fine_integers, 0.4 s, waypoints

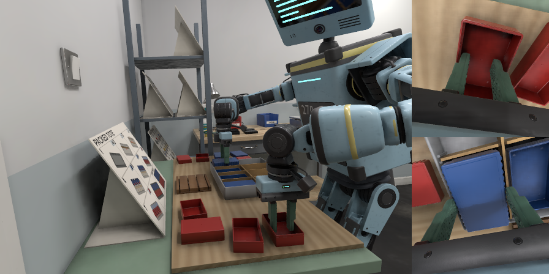R 446 -104 77, 0 0 -100, -3 100 0, 69. L 395 392 33, 0 0 -100, 100 -1 0, 30. Base. Camera 610 909 344, -8 -98 -16, -99 9 -5
44603,-10381,7723,517,-31411,18,6936,39481,39204,3290,22346,22076,-35,3012,0,0,0

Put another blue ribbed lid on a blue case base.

44672,-10499,7468,501,-31414,22,6101,39473,39211,3259,22346,22077,-35,3012,-1,-4,0
